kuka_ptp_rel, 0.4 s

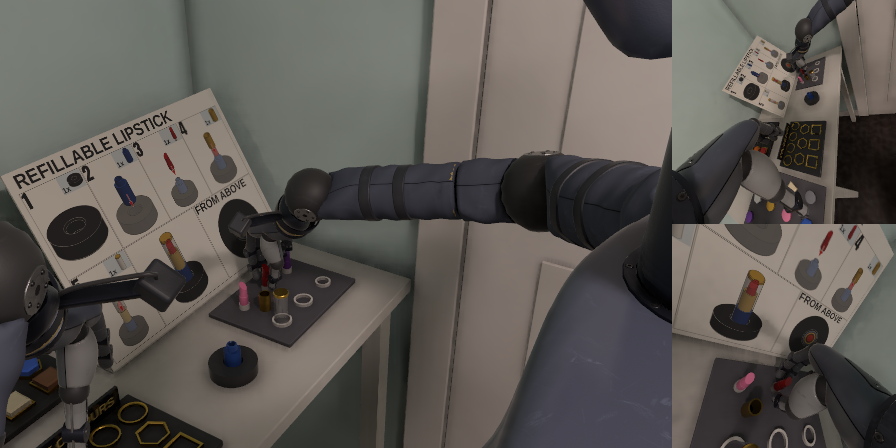R joints 64 41 -76 60 -135 47 -132, 714 -370 34, 5 -2 -100, 96 -27 5, 19, tips 15 31 124, 24 65 125, 6 65 125, -10 40 66, -21 39 60. L joints 46 23 -32 122 50 -103 17, 474 75 231, 0 0 -100, -74 67 0, 96, tips 15 12 123, 21 -106 124, 4 -106 125, -13 -107 122, -28 -104 102. Torso joints 705. Base. Camera 16 292 662, 56 -67 -49, -77 -64 0

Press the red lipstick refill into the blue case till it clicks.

R: PTP_REL {A1 -0.04, A2 -0.37, A3 -0.06, A4 -0.31, A5 -0.17, A6 -0.07, A7 0.16}
R: GRIP(7.8)
R: SET_thumb({thumb_x 0.3, thumb_y 7.2, thumb_z 0.1})
R: SET_index({index_x 0.0, index_y -8.7, index_z 0.5})
R: SET_middle({middle_x -0.2, middle_y -7.6, middle_z 0.4})
